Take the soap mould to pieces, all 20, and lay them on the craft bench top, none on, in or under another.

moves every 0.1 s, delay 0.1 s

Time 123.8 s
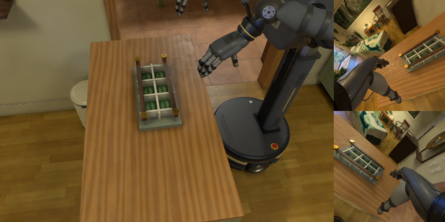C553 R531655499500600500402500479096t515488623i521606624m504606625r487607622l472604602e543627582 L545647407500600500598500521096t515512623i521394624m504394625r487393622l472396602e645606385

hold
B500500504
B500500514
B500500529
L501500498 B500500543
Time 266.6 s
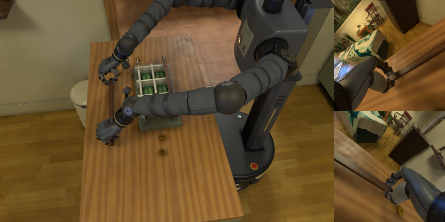C553 R440720460501600500401501487012t515532624i524559626m506559625r490542556l478542551e514653525 L450719385500600500599500514012t515469624i524442625m507441626r490458556l478458551e546642369

hold
R501509500499500501500e498510503 L501509500500501500500t504477492r500499499e497499503
R501517500e498518503 L502517499e494498506
R500517500e499515500 L501517500e494498507
R499511501 L500512501e494498507
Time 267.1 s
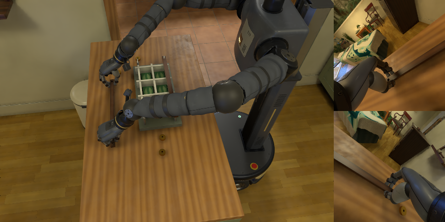C553 R440724460500600500401500487012t515532624i524559626m506559625r490542556l478542551e514657526 L450723384500600500599500513012t516469624i525442625m507442626r490457556l478458551e545641371

R500505500500500500500
L501503500
hold
hold
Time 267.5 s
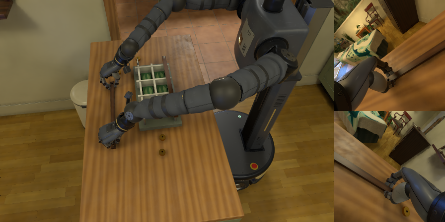C553 R440726460500600500401500487012t515532624i524559626m506559625r490542556l478542551e514659526 L450726385500600500599500513012t516469624i524442625m507442625r490457556l478458551e544641372

R500501500t502517495i499491497m499493497r500501500 L500502500t502483494i498508497m498508496
R501500500t501506499i500497499m500498499r500501500 L500501500t501494499i499503499m499503499
R501499500t500499500i500501500m500501500r500499500 L500500500t500501500i500499500m500499500
R500497500t500498500i499502500m500502500r500499500 L500497500t500502500i500498500m501498500
R500490500t500497500i499503500m500503500 L501490500t501502500i500496500m501496500
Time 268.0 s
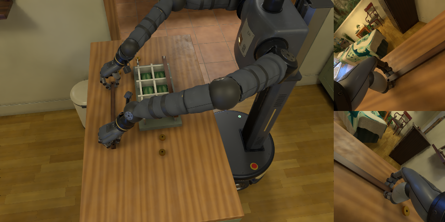C553 R440726460500600500401500487016t515529624i524560626m506560625r490542556l478542551e514659526 L450726385500600500599500513016t515471625i524441626m507441626r490457556l478458551e544640372

R503482501t500497500i500504500m500504500 L503482501t501503500i500496500m501496500
R512477506t500489500i500513500m500512501r500500503l501498503 L512475505t500510500i500487500m500487500r500500503l500501504
R522475512t500491500i500513500m500512501r500499503l500499503 L523471509t499509500i500487500m499487500r500501503l500501503
R532477518r500499507l501498505 L534470515t499506500r500502507l501502506
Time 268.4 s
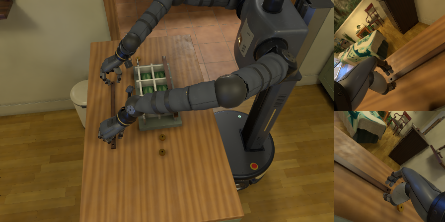C553 R444718462500600500401500487032t514522625i524569626m506569625r490542558l478541552e514654529 L454718386500600500599500513031t516478625i524432626m508431626r490458557l478459552e547636371

R539480521l500499503 L541473520r500501503l500500503
R542483521 L544478520r500500502l500500503
R543486521r500500502l500500502 L545483519r500500502l500500502
R545488520i500499500r500500502 L546487520500499499500
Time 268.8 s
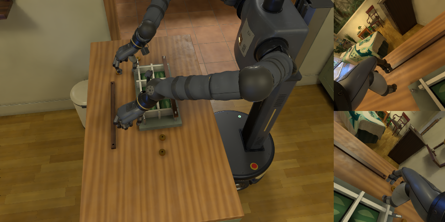C553 R461710471499600499401499487041t514519624i523575626m506575626r490541563l478540556e516642545 L472706394499600500599501513042t515482625i524425625m507425626r490459562l478460557e560624367

R546488519t501500500r500500502 L546488521r500500502
R545490519l501500502 L546489520r500500502l501500501
R544492520 L547490519
R544494520501499499500 L549493520
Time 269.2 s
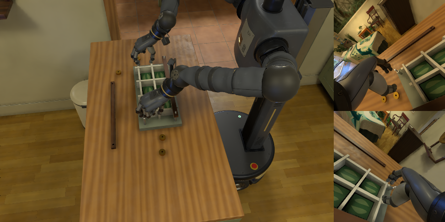C553 R481705480499600499401499487041t515518624i523574626m506575626r490541565l478540559e521634558 L492701403499600500599501514042t515482625i524425625m507425626r490459564l479460558e574619362

R544496520 L549498521r500501501l500501501
R537500517e510492516 L539508518
R527504512e507495510 L526514514
R514505506 L512511507
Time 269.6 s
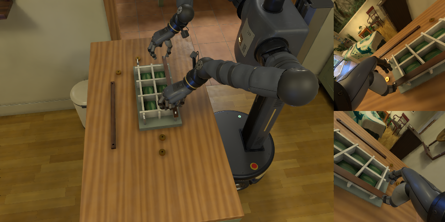C553 R498703487499600500401499486041t515518624i523574626m506575626r490541566l479540559e526630568 L511702412499600500599501514042t515482625i524425625m507425626r490460566l478461560e583619359

hold
L500501500
R501500500
hold
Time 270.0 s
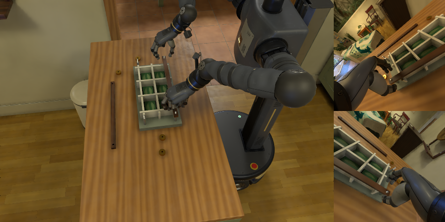C553 R500704488500600500401500486041t515518624i523574626m506575626r490541566l479540559e526630569 L513704413500600500599500514042t515482625i524425625m507425626r490460566l478461560e582620359

hold
hold
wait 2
R501510500t500503500i500497500m500497500 L500511500t500497500i499503500m500503500
R501520499t500506499i500496499m500496499 L499521501t500493499m500503499
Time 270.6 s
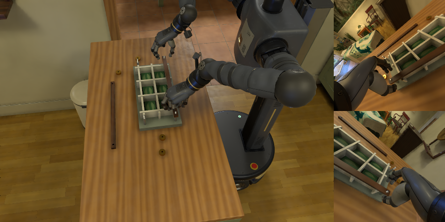C553 R501705488500600500401500486041t515518624i523574626m506575626r490541566l479540559e526630569 L513704413500600500599500514042t515482625i524425625m507425626r490460566l478461560e582620359

R500517499t500503500i500498500m500498500 L498520501t500497500m500503500
R500509500 L498512500t500492499i500504499m500504499r500500499l501500499
R501503501 L500505500t500501500i500501500m500501500r500500501l501500500
Lt500502500m500499500r500500501
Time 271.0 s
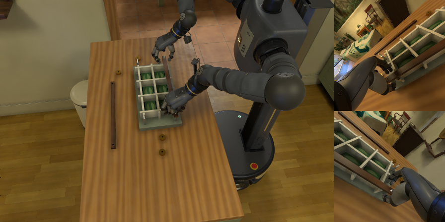C553 R501711488500600500401500486035t515522624i523572626m506572626r490541566l479540559e524633568 L512711413500600500599500514032t515476624i523429625m507429625r490460566l479461559e577623358

R501500500
Li500499500
Rt500504500i500495500m500495500 Lt500497500i500504500m500504500
Ri500494500m500494500 Lt500496500i500505500
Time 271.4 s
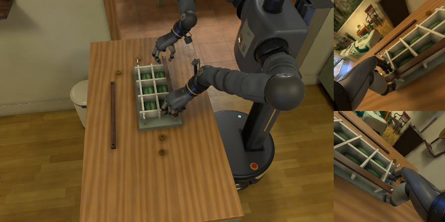C553 R501711488500600500401500486035t515522624i524572626m506572626r490541566l479540559e524634568 L512712413500600500599500514034t515478624i523429625m507428625r490460566l479461560e577623358

Rt500504500i500493500m500494500 Lt500496500m500505500
Rt500504500i500493500m500494500 Lt500496500i500505500m500505500
Rt500504500i500493500m500494500 Lt500497500i500505500m500505500
Rt500504500i500493500m500494500 Lt500497500i500505500m500505500
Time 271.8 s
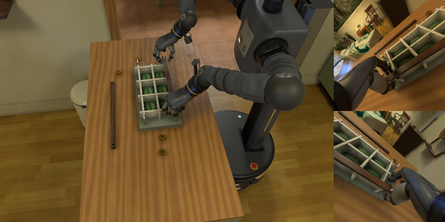C553 R501711488500600500401500486023t515526624i524564626m506565626r490541566l479540559e524634568 L512712413500600500599500514024t515473624i523434625m507434625r490460566l479461560e577623358

Rt500505500i500497500m500494500 Lt500496500i500505500m500505500
Rt500505500i500499499m500499499 Li500505500m500505500
Rt500504499i499495498m500497498 Lt500496500m500505500
Rt501512496i499490497m500493496r500500498l500500499 Lt500496499i500503499m500502499r500500499
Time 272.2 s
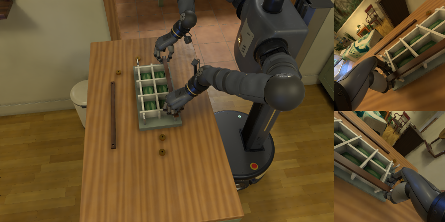C553 R501711488500600500401500486015t515530625i524560626m506560626r490541566l479540559e524634568 L512712413500600500599500514016t515470624i524439626m507439625r490460566l479461560e577623358

Rt502519493i498486496m499488495r500500497l500500497 L501500500t501487496i499507497m499505497r500500497l500500498
Rt502522492i497485495m499487495 Lt502479493i498510496m499509495l500500497
Ri497486495m499489495r500500497l501501498 Lt502478492i498511496m499510495r500500497
R501499500r500500497l501501498 L501499500t502478492i498512496m499511495r500500497l501499497
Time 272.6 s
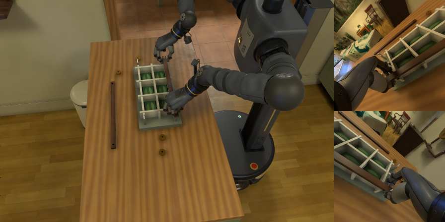C553 R501711488500600500401500486012t515531624i524559626m506559625r490540563l478540557e524634568 L512712413500600500599500514013t515468624i524440625m506440625r490460564l479461557e577623358

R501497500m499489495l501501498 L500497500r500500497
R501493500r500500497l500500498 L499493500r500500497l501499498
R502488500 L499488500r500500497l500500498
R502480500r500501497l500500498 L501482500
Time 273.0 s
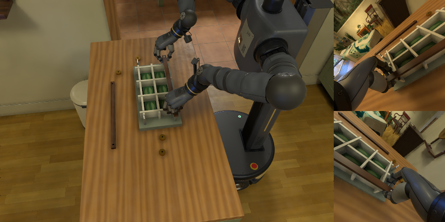C553 R501710488500600500401500486012t515531624i524559626m506559625r490541560l479541554e524633568 L512710413500600500599500514013t515468624i524441626m506440625r490460561l479460555e578623359

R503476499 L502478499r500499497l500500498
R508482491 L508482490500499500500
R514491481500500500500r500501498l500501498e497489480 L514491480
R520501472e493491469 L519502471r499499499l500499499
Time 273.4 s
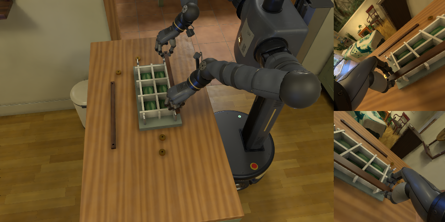C553 R503701486500600500401500486012t515531624i524559626m506559625r490541557l479541552e526629567 L514702410500600499599500515012t515468624i524441625m506441625r490459557l479460552e585620358

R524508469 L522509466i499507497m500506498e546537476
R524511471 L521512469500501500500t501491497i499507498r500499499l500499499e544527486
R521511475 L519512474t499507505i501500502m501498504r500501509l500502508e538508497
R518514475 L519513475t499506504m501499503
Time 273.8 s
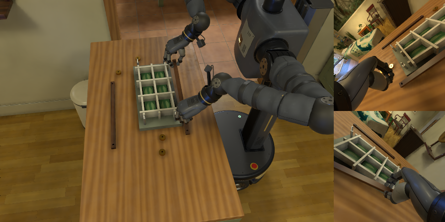C553 R513705472500600500401500486003t516537623i523552624m506557625r490542556l478542551e523626552 L523706396500600501599500514000t516455620i523447624m506449622r490459557l478459552e604634349

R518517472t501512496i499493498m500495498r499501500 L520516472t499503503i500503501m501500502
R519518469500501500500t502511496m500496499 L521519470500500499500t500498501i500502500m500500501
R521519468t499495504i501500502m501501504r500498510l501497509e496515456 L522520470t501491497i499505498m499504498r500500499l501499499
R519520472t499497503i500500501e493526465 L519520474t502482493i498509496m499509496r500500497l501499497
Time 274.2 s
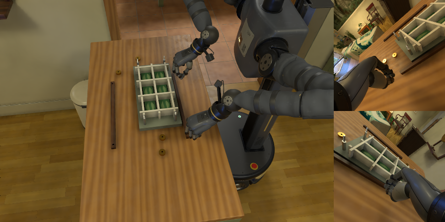C553 R522712460500600500401500487000t516543621i523551624m506550622r490542556l478542551e520629534 L532713384500600500599500513000t515459625i524449626m506448625r490460566l478461560e618628353

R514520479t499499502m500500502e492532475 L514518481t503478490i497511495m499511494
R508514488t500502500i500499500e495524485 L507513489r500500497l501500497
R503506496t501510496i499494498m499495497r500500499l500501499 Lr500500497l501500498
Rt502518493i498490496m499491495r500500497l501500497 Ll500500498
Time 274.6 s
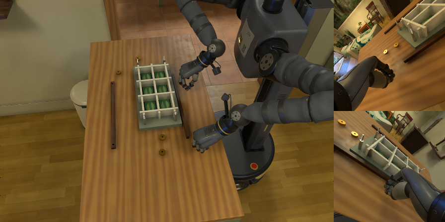C553 R527719452500600500401500487000t515541624i524551626m506551625r490540566l479539560e517641521 L537720377500600500599500514000t515455623i524450625m506451624r490460562l479460556e623626355

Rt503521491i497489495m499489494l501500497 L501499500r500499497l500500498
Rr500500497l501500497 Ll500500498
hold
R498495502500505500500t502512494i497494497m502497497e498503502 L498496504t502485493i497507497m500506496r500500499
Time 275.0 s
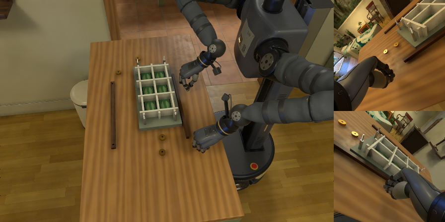C553 R527719452500600500401500487000t515546622i525550625m504545623r490540562l479539556e517641521 L537720377500600500599500514000t515455623i524450625m506451624r490459559l479460553e623626355

R497486506500511500500t501497500i499504500m502508501r500500501l500500501e497508504 L495490509t501500499i500497500m500495500r500500502l500500502
R492481514500518500500t500481502i500516501m501521503r500501503l500500503e495512509 L493490511t500514501i501486501m500485501r500501507l500501503
R486479523500524500500t499476502i499518500m501524503r500500504e497502513 L494494510t500519501i500485500m500483501
R481479531500527500500r500500502l500500503e502481518 L493497510i500487500r500500504l500500502
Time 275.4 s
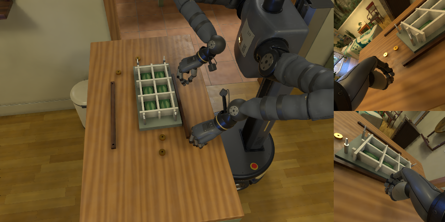C553 R525713456500600500400500508007t516537623i525560626m505558624r490540563l479539557e516644524 L535717380500600500599500514005t515462623i524442625m506441624r490460563l478461556e622626355

R478479537500528500500r500500502e505473523 L492498511r500500502l501500502
R475480542500528500500e506475529 L492498512500499500500i500497500
R473483545501528500500i500501500e509472530 L491498512r500500501l500500502
R472486546501528500500e508479530 L491498513l500500502
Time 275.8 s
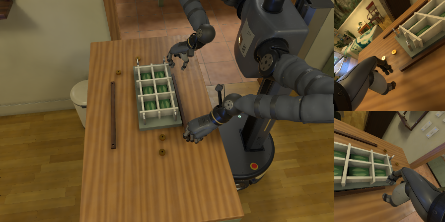C553 R514704473500600499413500549033t515523624i524570626m506571625r490540566l479539560e518635534 L531716385501600500599499515027t515474624i524433625m506432625r490460566l479461558e618630352

R472489546500528500500e506489531 L492499513
R473493545500527500500e510484526 L492501512
R474495544501527500500e514478519 L492502512500499500500
R474494544501528500500e510487519 L493503511
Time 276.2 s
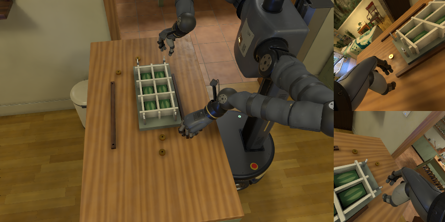C553 R504700491500600499437501578033t515522624i524571626m506571625r490540566l479539560e522627547 L528715390501600500599499515028t515475624i524432625m506432625r490460566l479461559e613638348

R473494544500528500500e505499522 L492504511
R474499540500525500500e502504519 L492505510
R480504533501521500500 L495506507
R489504521501513500500 L498504503
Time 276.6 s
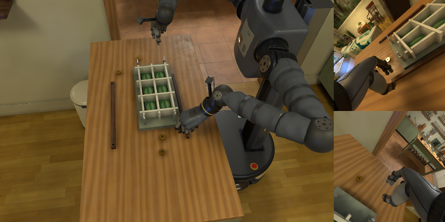C553 R491699512500600499478501597033t515522624i524571626m506571625r490540566l479539560e525625557 L524718395501600500599499515028t515475624i524432625m506432625r490460566l479461559e607651344

R496501508501505500500
hold
hold
hold
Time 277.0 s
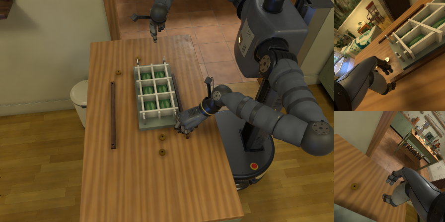C553 R489700516500600500486500599033t515522624i524571626m506571625r490540566l479539560e524626558 L524718395501600500599499515028t515475624i524432625m506432625r490460566l479461559e606654344

R499500499 B500500499
R498500498 L499500499500499500500 B498500496
R497500496 L499500498 B497500493
R496499496500499500500 L499500497500499501500 B496500489
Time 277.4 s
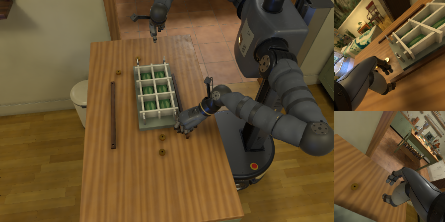C553 R489700516500600500487500599033t515522624i524571626m506571625r490540566l479539560e525626558 L524718396501600500599499516028t515475624i524432625m506432625r490460566l479461559e606654344

R493499495499498500500 L498500496 B494500486
R491500493499498500500 L498500495500498500500 B493500483
R490500490500498500500 L500499493500497500500 B492500481
R489500487500497500500 L500499490500497500500 B491500479
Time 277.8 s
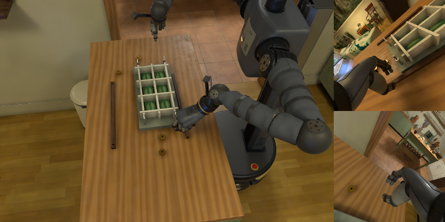C553 R489699519500600500488500599033t515522624i524571626m506571625r490540566l479539560e529627559 L522718398500600500599500514028t515475624i524432625m506432625r490460566l479461559e603653345

R488500485500496501500 L501500489500497500500 B491500478
R487500484500496501500 L502500488500497500500 B491500478
R486500483500496500500 L503500488500496500500 B491500479
R487500482500496500500 L503500487500496500500 B491500479
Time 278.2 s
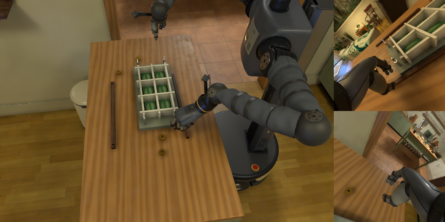C553 R490700521500600500489500599033t515522624i524571626m506571625r490540566l479539560e535628559 L521718399500600500599500512028t515475624i524432625m506432625r490460566l479461559e600646347

R487500482500496500500 L503500487500496500500 B491500480
R488500483500497500500 L504499487500496500500 B492500482
R490500484500497501500 L504499487500497500500 B493500484
R490500485500496501500 L504500488500497500500 B494500486
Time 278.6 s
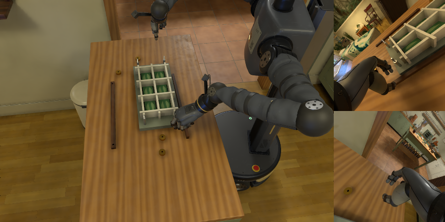C553 R490700521501600500490500599033t515522624i524571626m506571625r490540566l479539560e541631555 L521718400500600500599500512028t515475624i524432625m506432625r490460566l479461559e599639350

R491500487500497500500 L504500490500497500500 B495500489
R494500488500498500500 L505500491500497500500 B497500493
R496500489500498500500 L505500492
R497500491500498500500 L505500493500498500500
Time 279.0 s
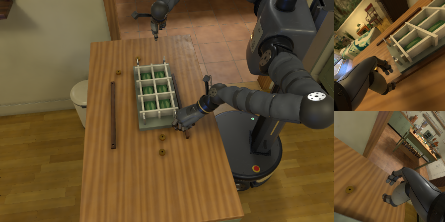C553 R490700519500600500489500599033t515522624i524571626m506571625r490540566l479539560e544632552 L522718398500600500599500513028t515475624i524432625m506432625r490460566l479461559e600634352

R498500494 L504500495
R499500496499499501500 L503500497
hold
R501500501500500500500
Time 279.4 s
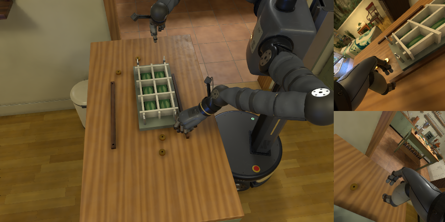C553 R489700516500600500486500599033t515522624i524571626m506571625r490540566l479539560e543633550 L524718396500600501599500515028t515475624i524432625m506432625r490460566l479461559e602632353

hold
R500500500
hold
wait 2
L501511499
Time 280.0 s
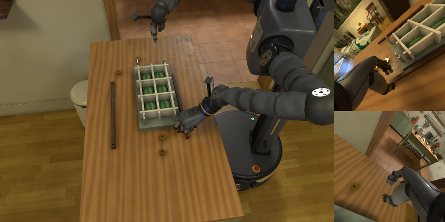C553 R489700516500600500487500599033t515522624i524571626m506571625r490540566l479539560e543633550 L524718396500600500599500515028t515475624i524432625m506432625r490460566l479461559e603631353

L502521498
L501519499500499500500
L500511500
L500505500
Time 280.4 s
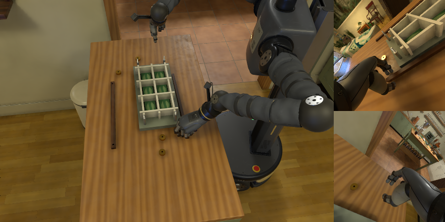C553 R489700516500600500487500599033t515522624i524571626m506571625r490540566l479539560e543633550 L524725395500600501599500516028t515475624i524432625m506432625r490460566l479461559e601636351

hold
hold
hold
hold
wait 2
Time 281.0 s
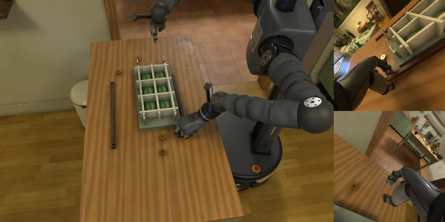C553 R489700516500600500487500599033t515522624i524571626m506571625r490540566l479539560e543633550 L524726395500600500599500516028t515475624i524432625m506432625r490460566l479461559e600637351

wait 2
Lt500496500i500504500m500504500
hold
Li500505500m500504500
Lt500497500i500505500m500504500
Lt500497500i500505500m500504500
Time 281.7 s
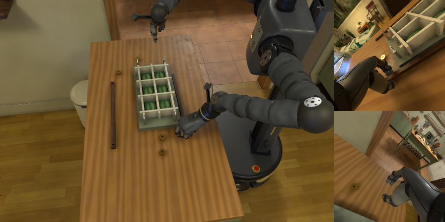C553 R489700516500600500487500599033t515522624i524571626m506571625r490540566l479539560e543633550 L524726395500600500599500516021t515471624i524436625m506435625r490460566l479461559e600637351

Li500505500m500504500
Lt500497500i500505500m500504500
Lt499497500i500505500m500504500
Lt499497500i500505500m500505500
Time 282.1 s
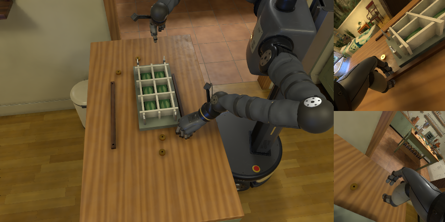C553 R489700516500600500487500599033t515522624i524571626m506571625r490540566l479539560e543633550 L524726395500600500599500516012t516468624i524442626m506441625r490460566l479461559e600637351

Lt500501500i499500499m500505500
L500500500t500499500i499502499m500501500
Lt501489497i499506498m500502498r500500499l500500499
L500498500t502480494i498510497m499506496r500500497l501500497
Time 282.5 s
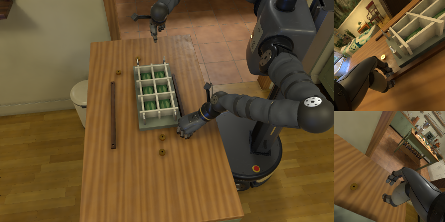C553 R489700516500600500487500599033t515522624i524571626m506571625r490540566l479539560e543633550 L524726395500600500599500516010t515469625i524444625m506445626r490460566l479461559e600637351

L501495500t502476491i497512496m499509495
L501493500i497512495r500500497l501499497
L501491500i497513495m500510495r500500497l501500497
L500492500i498514494r500500497l500500498
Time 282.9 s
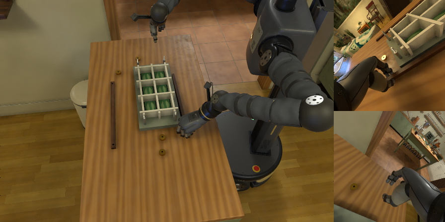C553 R489700516500600500487500599033t515522624i524571626m506571625r490540566l479539560e543633550 L524724395500600500599500516006t515466624i523444626m506444625r490460563l479461556e601636352

L500496500r500500497l500500498
hold
Lt503478492i496513495r500499497l500499498
hold
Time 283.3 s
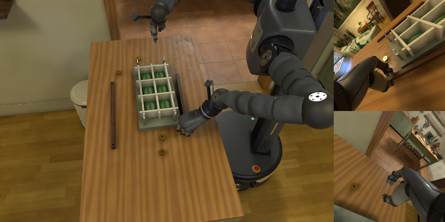C553 R489700516500600500487500599033t515522624i524571626m506571625r490540566l479539560e543633550 L524722395500600500599500516006t515466624i525446625m507445625r490460560l479461554e602634352

L502499497
L506499491r499499498l500499499
L510499484500501500500
L515499477
